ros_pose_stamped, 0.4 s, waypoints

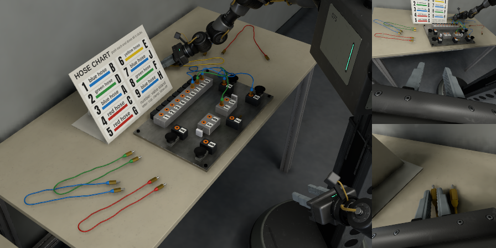R 603 -618 21, 87 -1 -50, -1 -100 0, 13. L 386 436 329, 30 -81 -50, -94 -34 0, 40. Base. Camera 825 1118 1232, -14 -73 -67, -98 18 1
right_pose: {position: {x: 0.6026, y: -0.6182, z: 0.0208}, orientation: {x: 0.866, y: -0.006, z: 0.501, w: 0.004}}
right_gripper: {position: 0.0134}
left_pose: {position: {x: 0.3857, y: 0.4357, z: 0.3288}, orientation: {x: 0.709, y: -0.498, z: 0.410, w: 0.286}}
left_gripper: {position: 0.0405}
base: {forward: 0.0000, left: 0.0000, turn_left: 0.000}

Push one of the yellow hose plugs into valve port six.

right_pose: {position: {x: 0.6033, y: -0.6166, z: 0.1181}, orientation: {x: 0.870, y: -0.013, z: 0.493, w: 0.007}}
right_gripper: {position: 0.0005}
left_pose: {position: {x: 0.3853, y: 0.4357, z: 0.3291}, orientation: {x: 0.708, y: -0.498, z: 0.410, w: 0.286}}
